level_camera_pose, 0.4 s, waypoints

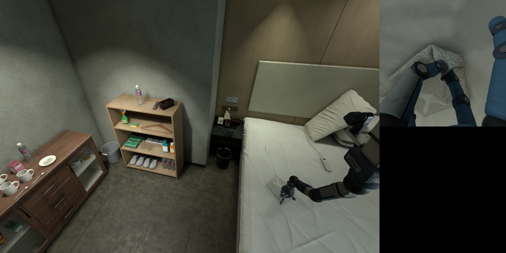R 879 1480 893, 0 100 0, -74 0 68, 0, tips 0 -4 147, 90 0 145, -1 9 151, -89 0 145. Base. Camera 1529, 0 60 80, 100 0 0
R720870473500600500426500568000t500500500i500500500m500500500r500500500 B500500500

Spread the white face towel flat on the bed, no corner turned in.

R720870473500600499427500568001t500529478i501500500m500453460 B572494501
